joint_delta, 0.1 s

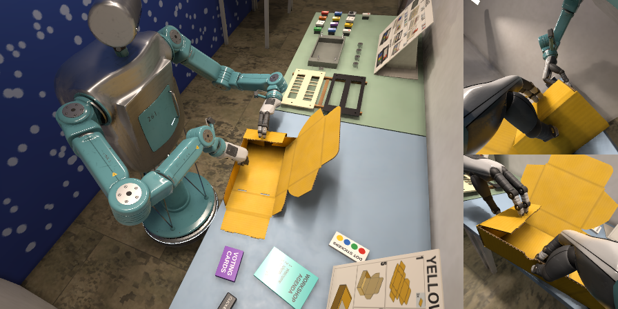R joints 85 33 -94 118 43 -64 95, 462 -14 835, -16 33 -93, 98 13 -12, 0, tips 16 38 124, 22 49 125, 5 51 125. L joints 38 27 -17 86 103 -75 -70, 517 118 865, 8 -62 -78, -9 78 -62, 67, tips 15 -6 124, 21 -87 125, 4 -88 126. Torso joints 232. Base. Camera 763 -569 1590, -33 57 -75, 91 39 -11

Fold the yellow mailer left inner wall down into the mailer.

R521500516515532478495500t500499500i499501500m500501500 L500500497501495502504497t499498500i500499500m499503501 B500500500
